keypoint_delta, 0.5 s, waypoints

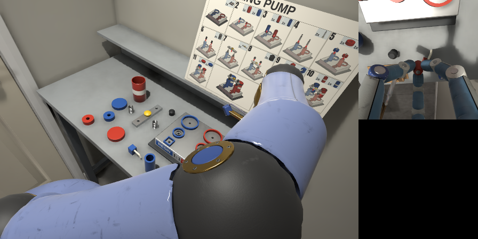R 223 482 329, 1 100 -1, 96 0 28, 11, tips 0 -14 146, 12 7 146, -12 7 146. Base. Camera 589, 6 73 68, 100 -8 0

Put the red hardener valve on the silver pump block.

R430504537513499495481499506t500508496i490494494m510494494
